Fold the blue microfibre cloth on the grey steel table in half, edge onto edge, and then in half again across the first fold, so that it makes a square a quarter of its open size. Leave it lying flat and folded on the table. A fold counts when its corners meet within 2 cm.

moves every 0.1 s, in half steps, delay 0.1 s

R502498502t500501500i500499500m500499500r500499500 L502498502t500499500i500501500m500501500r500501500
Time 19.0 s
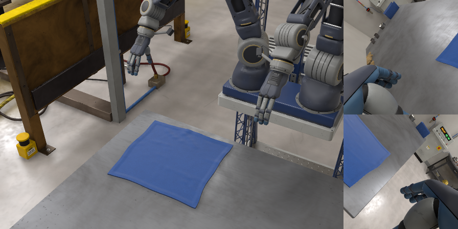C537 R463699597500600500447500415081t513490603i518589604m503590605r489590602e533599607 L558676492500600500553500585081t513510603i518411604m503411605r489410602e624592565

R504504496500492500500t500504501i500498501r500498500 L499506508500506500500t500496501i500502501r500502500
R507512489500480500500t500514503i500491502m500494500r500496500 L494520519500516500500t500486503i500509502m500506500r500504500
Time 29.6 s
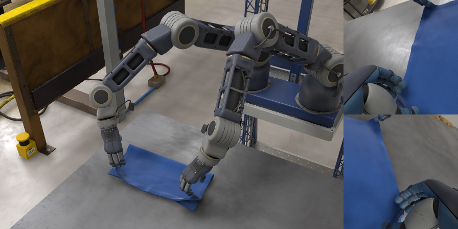C537 R449727505511597522513521403036t513515604i517563606m504564605r489564602e499641559 L508726473511597522586480546035t512484604i518437605m504437605r489436602e555632535

R499446575491530513500 L556448544486470500500
R499464581489532513500 L560466547484468500500
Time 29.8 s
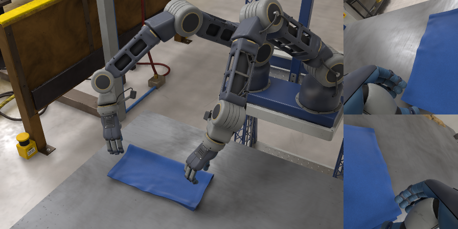C537 R448718511510598519505519402036t513515604i517563606m504564605r489564602e502632563 L512718477509598519582482554035t512484604i518437605m504437605r490436602e559624541

R499478579489532513500 L560478547484468500500
R500488570491530511500 L554488544486470500500e531464559
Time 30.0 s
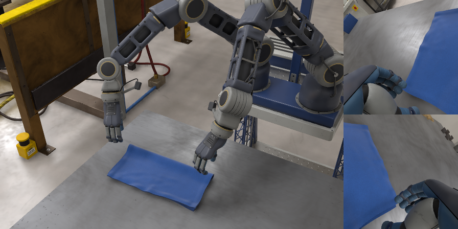C537 R448714519507599514492515401036t513515604i517563606m504564605r489564602e506623569 L518714481507599514575486564035t512484604i518437605m504437605r490436602e564617549

R501492558493524509500 L544494535488476499500e524476548
R500496534497514506500 L527496521492486499500
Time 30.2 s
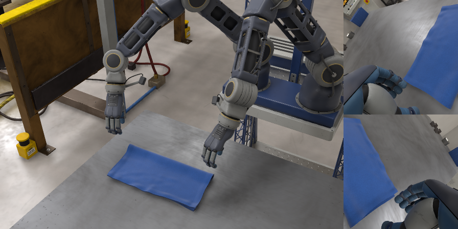C537 R447713526504599510480511403036t513515604i517563606m504564605r489564602e509618575 L523713486505599510567489573035t512484604i518437605m504437605r490436602e568612555

R501498512
hold
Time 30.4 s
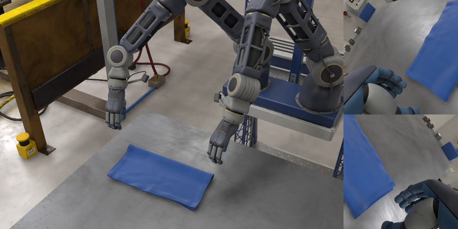C537 R447713531502600508474508404036t513515604i517563606m504564605r489564602e510616578 L526713488505600506563492577035t512484604i518437605m504437605r490436602e570611559

L502500500
hold
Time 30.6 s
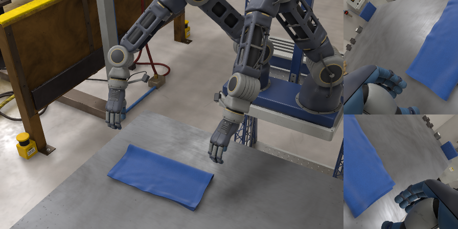C537 R447713531502600508474509404036t513515604i517563606m504564605r489564602e510616578 L527713488505600506563492577035t512484604i518437605m504437605r490436602e570611559

hold
R503494512498494500500 L477502511500512500500
R503490526496488500500 L450508520498526498500
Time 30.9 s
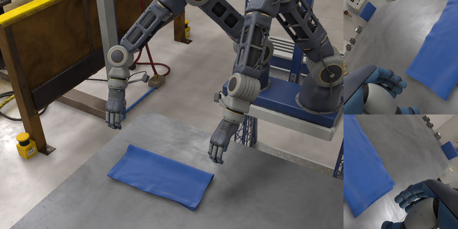C537 R447713531502600508474509404036t513515604i517563606m504564605r489564602e510616578 L527713488505600506563492577035t512484604i518437605m504437605r490436602e570611559

R503488540494482499500 L425514529498538496500
R504488548494478499500 L407516535498546496500e461532497
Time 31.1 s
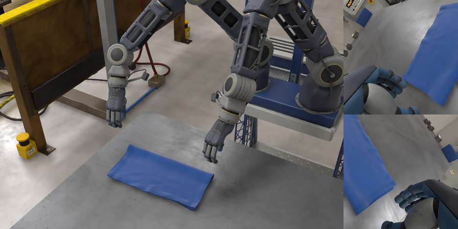C537 R447712533502600507478507403036t513515604i517563606m504564605r489564602e510616581 L521714490507600505569492571035t512484604i518437605m504437605r490436602e568612558

R504486552494476501500 L400518536496550496500
R504486554494476501500 L398518538496552496500
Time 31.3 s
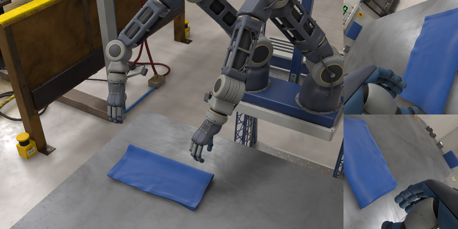C537 R447711538502600505486505401036t513515604i517563606m504564605r489564602e509615585 L512716494509600503580491559035t512484604i518437605m504437605r490436602e564615558

R504486552492476499500 L398518538496552496500
R504486552492476499500 L398516538496550496500e453552493
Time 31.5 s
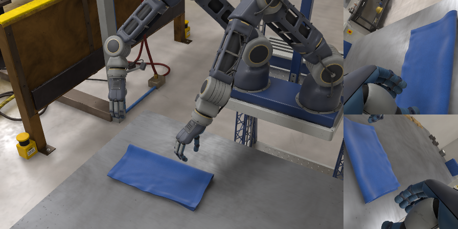C537 R448710543501600503495503400036t513515604i517563606m504564605r489564602e508615589 L501718497511599499590490543035t512484604i518437605m504437605r490436602e560619557

R504486552494476499500 L400518538496550496500e453560493
R506486552494476499500 L400518538496552496500e452566490
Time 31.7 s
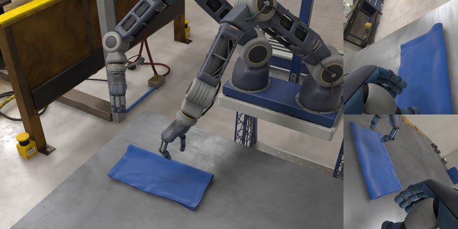C537 R448709549501600500504500400036t513515604i517563606m504564605r489564602e507615592 L489720501513599496596489525035t512484604i518437605m504437605r490436602e555625556

R504488552494476499500 L400518536496552496500
R504486552494476499500 L400516536496550498500
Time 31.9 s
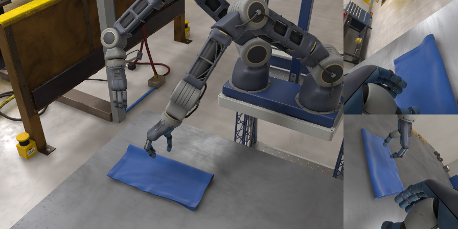C537 R448707554502600498513498401036t513515604i517563606m504564605r489564602e506616595 L478722505513599492599487507035t512484604i518437605m504437605r490436602e550632555

R504488550494478499500 L404518536498548498500
R503488546494480501500 L409516533498546498500
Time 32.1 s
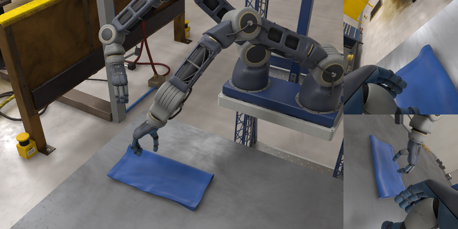C537 R448706560502600496521495402036t513515604i517563606m504564605r489564602e505616599 L467724508513598488598486488035t512484604i518437605m504437605r490436602e545640553

R505490540494482501500 L425512529498538498500
R504490530496486500500 L442508523498528498500
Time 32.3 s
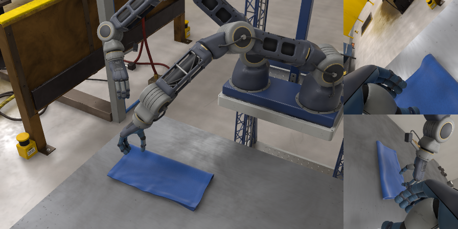C537 R448705564502600494529493404036t513515604i517563606m504564605r489564602e505617601 L457726512512598485595484471035t512484604i518437605m504437605r490436602e541650549

R504494518498492500500 L467502514498518500500
L489500505
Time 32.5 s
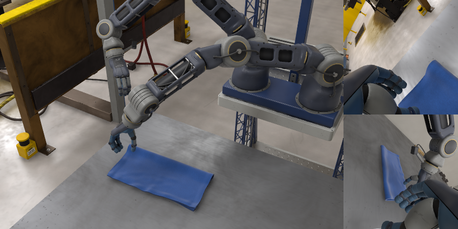C537 R449704568503600492534492406036t513515604i517563606m504564605r489564602e504617603 L451728514511598483591483461035t512484604i518437605m504437605r490436602e539660546

hold
hold
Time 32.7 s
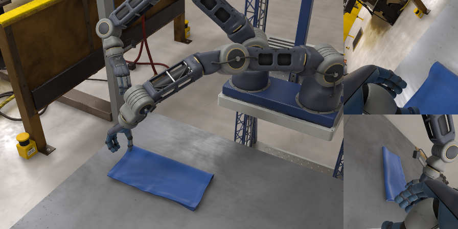C537 R449704569503600492535491407036t513515604i517563606m504564605r489564602e504617603 L449728515510598482589483458035t512484604i518437605m504437605r490436602e538663545

L504516498
L508536497
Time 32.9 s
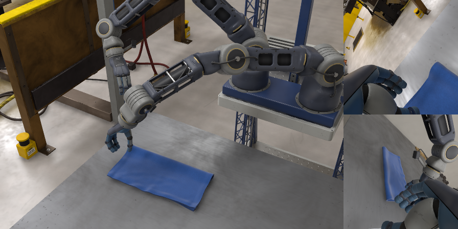C537 R449704569503600492535491407036t513515604i517563606m504564605r489564602e504617603 L449728515510598482589483458035t512484604i518437605m504437605r490436602e538663545

L508550497
R502496502 L504552500
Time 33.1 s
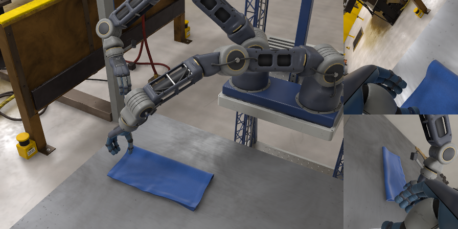C537 R449704568503600492535491407036t513515604i517563606m504564605r489564602e504617603 L450732514510598482589483458035t512484604i518437605m504437605r490436602e538664544

L504540500
L502522502
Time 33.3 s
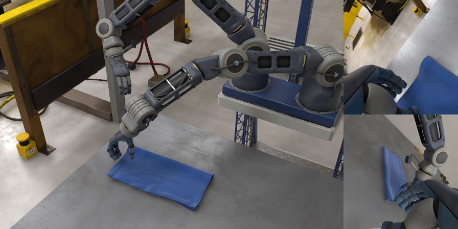C537 R449704568503600492535491407036t513515604i517563606m504564605r489564602e504617603 L450738514510598482589483459035t512484604i518437605m504437605r490436602e538667544

L502508502
hold
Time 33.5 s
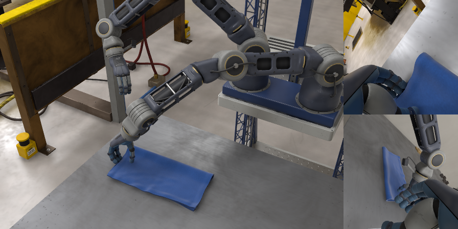C537 R449704569503600492535491407036t513515604i517563606m504564605r489564602e504617603 L450740514510598482589483458035t512484604i518437605m504437605r490436602e537668544

Li500498501
hold
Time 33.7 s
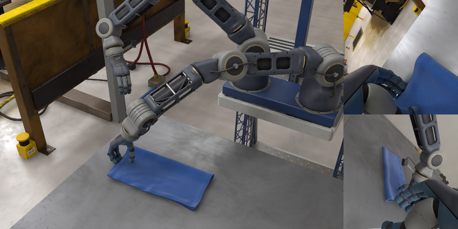C537 R449704569503600492535491407036t513515604i517563606m504564605r489564602e504617603 L450740514509598482589484458034t512484604i518438605m504437605r490436602e537668544

R502498500 Lr500504500
L506502499t501495500i500501500m500501500r500506500
L508502499t501490499i500503500m500502500
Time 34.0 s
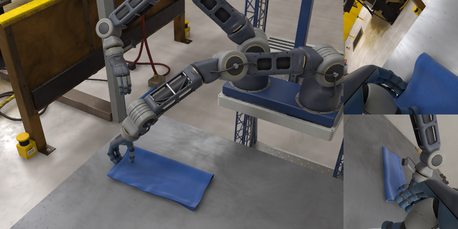C537 R449704568503600492535491407036t513515604i517563606m504564605r489564602e504617603 L450740514509598482589484458034t512484604i518438605m504437605r490438602e537668544

L510502497t501488498i500505499m500503499e501498506
L510502497t501490498i500506499m500504499r500503500e501498506
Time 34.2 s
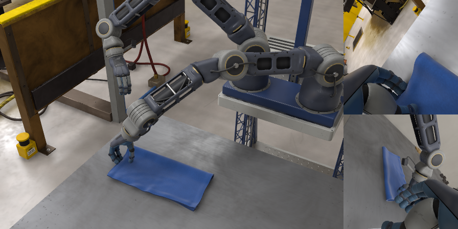C537 R449704568503600492535491407036t513515604i517563606m504564605r489564602e504617603 L450740514510598482590484458026t513478604i518440605m504439605r490442602e537668544

L510502499t500493498m500504499r500503500e499498506
L510500499i500503500m500503500r500503500
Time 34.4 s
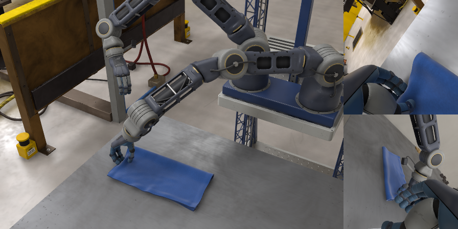C537 R449704568503600492535491407036t513515604i517563606m504564605r489564602e504618603 L451741514510598482589484458017t513472603i517444604m504441604r490443602e537667544

L508500499t500497499i500503500m500503500r500503500
L508500497
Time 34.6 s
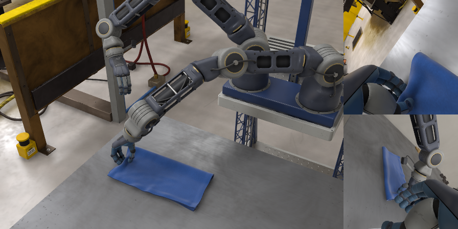C537 R449704568503600492535491407036t513515604i517563606m504564605r489564602e504617603 L452741513510598482589483458013t513470602i517446604m504443604r490445602e537667545

L508500497t500497500i500502500m500502500r500502500
L508500497r500502500
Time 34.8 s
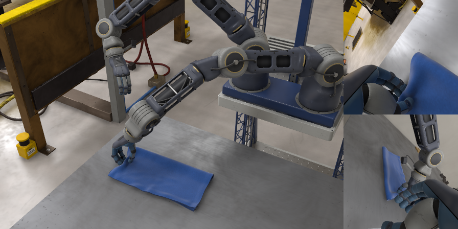C537 R449704568503600492535491407036t513515604i517563606m504564605r489564602e504617603 L452741513510598482589483458011t513470602i517447604m504445604r490446602e537666545

L508500499t500497500i500502500m500502500
L508500499t500497499r500502500
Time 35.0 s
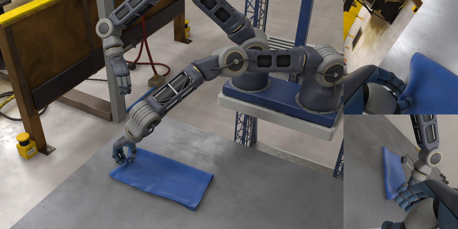C537 R449704568503600492535491407036t513515604i517563606m504564605r489564602e504617603 L453741513510598482589483458010t513469602i517448604m504445604r490448602e538666545

L506500499t500496499i500503500m500502500r500502500
L504496500m500502500
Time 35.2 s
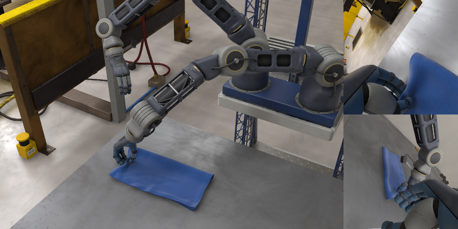C537 R449704568503600492535491407036t513515604i517563606m504564605r489564602e504617603 L453741513510598482589483458009t513469602i517448604m504446604r490449602e538665545

L508478499
L514456496t501495499i500503499m500502500r500502500
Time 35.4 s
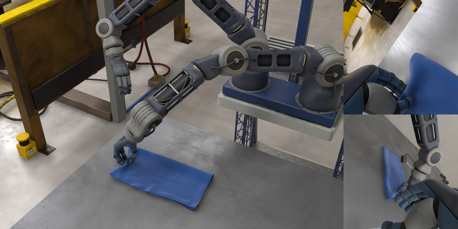C537 R449704568503600492535491407036t513515604i517563606m504564605r489564602e504617603 L453741513510598482589483458008t513469602i517448604m504447604r490449602e538665545

L521436491
L529430487i500504499m500502500
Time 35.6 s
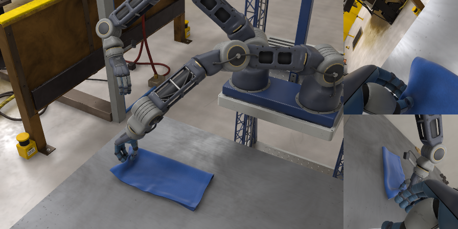C537 R449704568503600492535491407036t513515604i517563606m504564605r489564602e504617603 L455735512510598482589483459007t513468603i518449604m504448604r490450602e538661546

L523452489t500495498r500501500
L512480497i500504499r500501500
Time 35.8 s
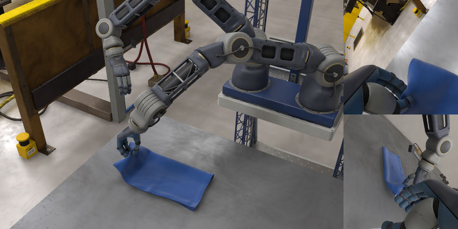C537 R449704568503600492535491407036t513515604i517563606m504564605r489564602e504617603 L458728510510598482589483459007t513468603i518449604m504448605r490451602e540654546

Lt500494498m500502499
hold
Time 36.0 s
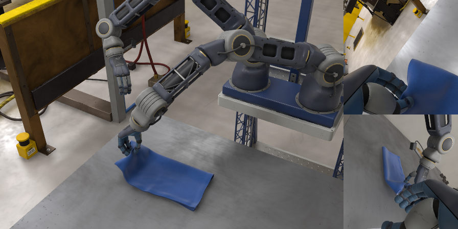C537 R449704568503600492535491407036t513515604i517563606m504564605r489564602e504617603 L458727510510598482589483458007t513468603i518449604m504449605r490452602e541652546

hold
hold
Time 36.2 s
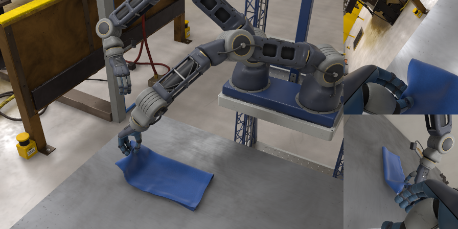C537 R449704568503600492535491407036t513515604i517563606m504564605r489564602e504617603 L458727510510598482589483458006t513468603i518449604m504449604r490452602e541652546

Lr500501500
L504496500i500504499
L517478492503500506500
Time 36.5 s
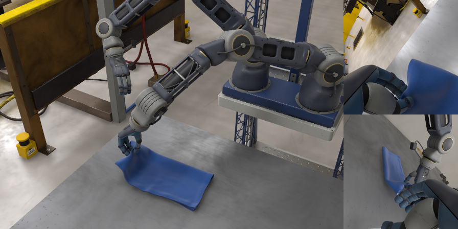C537 R449704568503600492535491407036t513515604i517563606m504564605r489564602e504617603 L458727510510598482589483458006t513468603i518449604m504449604r490452602e541652546

L534456482508502513500
L555442469511504521500
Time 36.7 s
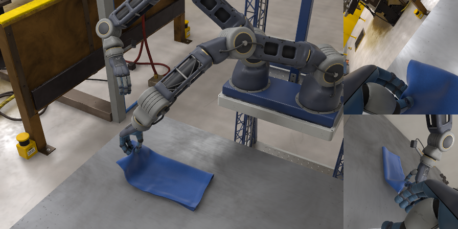C537 R449704568503600492535491407036t513515604i517563606m504564605r489564602e504617603 L460725509507598483590486458006t513468603i518449604m504449604r490453602e542650546

L570444463513506525500e558416461
R502498502500498500500 L580450458513506527500i499505499e565422454
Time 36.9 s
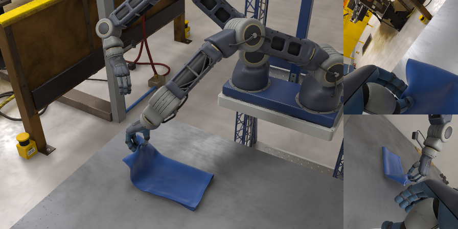C537 R449704568503600492535491407036t513515604i517563606m504564605r489564602e504617603 L466719506499599487590496456006t513468603i518449605m504449604r490453602e547641543

L583460456513506529500e568438444
R502498500500500500500 L587476453515506528500e565456436
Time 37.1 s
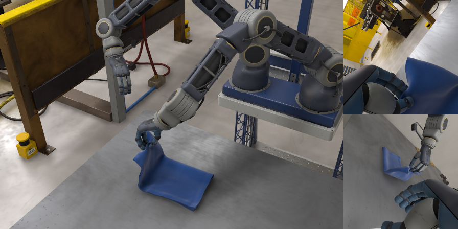C537 R449704569503600492536491407036t513515604i517563606m504564605r489564602e504618603 L474714501488599492589507454006t513467603i518449605m504449604r490453602e554632538

L589496451515506528500m500502500e556476433
L587518453515506528500e546498428
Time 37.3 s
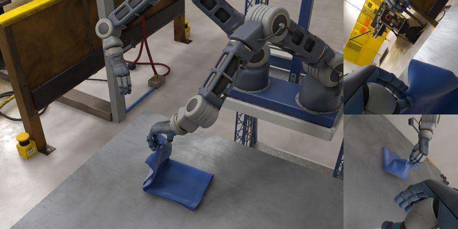C537 R449704568503600492535491407036t513515604i517563606m504564605r489564602e504618603 L483712497478597498586519453006t512467603i517449605m504449604r490453602e561627532

L585536456515506528500e537518425
L579548456513506525500t501494498r500501500
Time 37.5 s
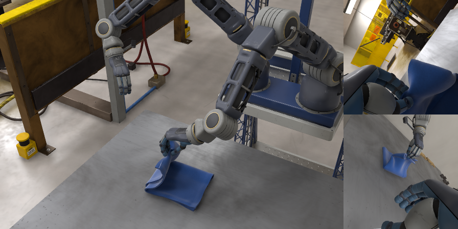C537 R449704568503600492535491407036t513515604i517563606m504564605r489564602e504618603 L492715492468595504583530453005t512467603i517450605m504450605r490453602e567626524

L574556459511506523500m500502499
L561558469510504517500
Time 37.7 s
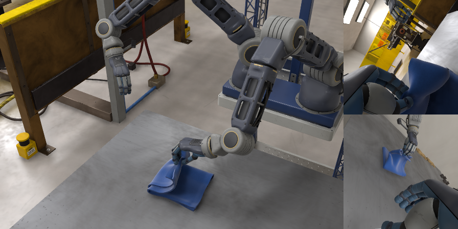C537 R449704568503600492535491407036t513515604i517563606m504564605r489564602e504618603 L500720487459591509579540453005t512467602i517450605m504450605r490453602e570629516

L548554476508502513500
L532544484505502509500
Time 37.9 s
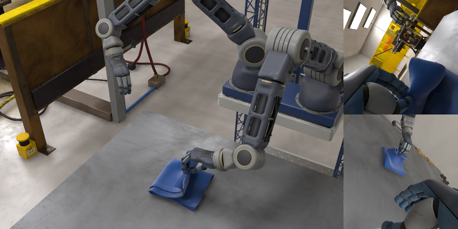C537 R449704568503600492535491407036t513515604i517563606m504564605r489564602e504618603 L506727484454588512576546453005t512467602i517450605m504450605r490454602e572634509

L523534489503502506500
L511518495
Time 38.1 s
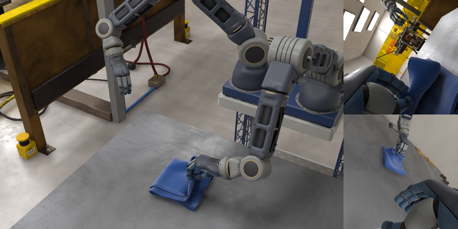C537 R449704568503600492535491407036t513515604i517563606m504564605r489564602e504618603 L509731482451586514574549454005t512467602i517450605m504450605r490454602e573638505

hold
hold
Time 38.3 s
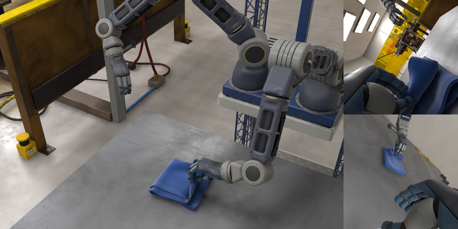C537 R449704568503600492535491407036t513515604i517563606m504564605r489564602e504618603 L509733482451586514573550453005t512467602i517450605m504450605r490454602e574641503

hold
Lt501496499i500503499m500501500r500498500
Lt501505501i500497500m500495500r500492500
Lt500514502i500489501m500489501r500489500
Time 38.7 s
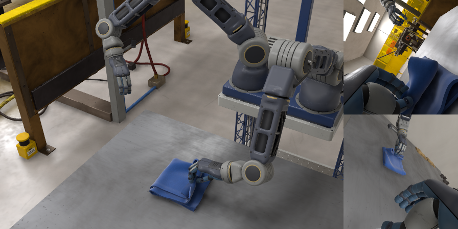C537 R449704568503600492535491407036t513515604i517563606m504564605r489564602e504618603 L509733482451586514573549453005t512467603i517450605m504449605r490452602e574641503

Lt500517502i500487501m500488501r500486500
Lr500489500
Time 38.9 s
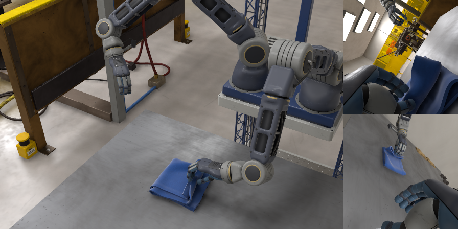C537 R449704568503600492535491407036t513515604i517563606m504564605r489564602e504618603 L509733482451586514573549453020t513475604i517443605m503442605r490445602e574641503

Lm500496500
hold
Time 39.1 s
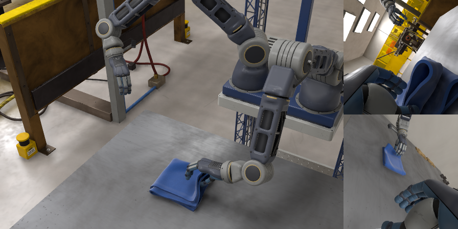C537 R449704568503600492535491407036t513515604i517563606m504564605r489564602e504618603 L509733482451586514573549453034t513484605i517437606m503437606r490437602e574641503

hold
hold
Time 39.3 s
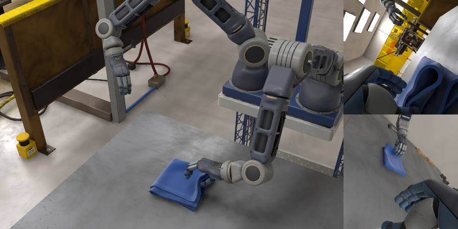C537 R449704568503600492535491407036t513515604i517563606m504564605r489564602e504618603 L509733482451586514573549453036t512485605i517436606m503436606r490436602e574641503

hold
L510494501
L528484499
L550470496500498500500
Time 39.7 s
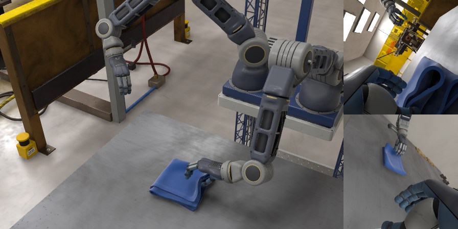C537 R449704568503600492535491407036t513515604i517563606m504564605r489564602e504618603 L510733482451586514573549453036t512485605i517436606m503436606r490436602e574640503

L568456496502496498500
L578452497503488490500e535440522
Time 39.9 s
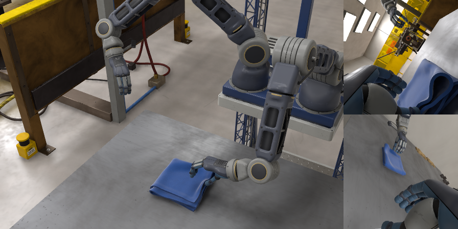C537 R449704568503600492535491407036t513515604i517563606m504564605r489564602e504618603 L515730482451586514574549454036t512485605i517436606m503436606r490436602e577637503

L578452499502476482500e533430538
L566458500503466475500
